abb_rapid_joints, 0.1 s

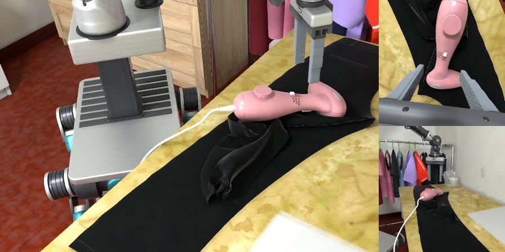R joints -64 44 -15 76 11 61 135, 362 490 162, 1 0 -100, -100 -6 -1, 80. Torso joints 155. Camera 1242 161 762, -77 3 -63, 12 99 -10
MoveAbsJ [-64.1,43.9,-14.6,76.1,11.3,60.9,134.5], vmax, fine, tool0;
g_MoveTo 80.4;
Set_torso [155.0];

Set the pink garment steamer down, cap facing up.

MoveAbsJ [-63.8,46.3,-14.3,76.7,12.1,58.7,135.0], vmax, fine, tool0;
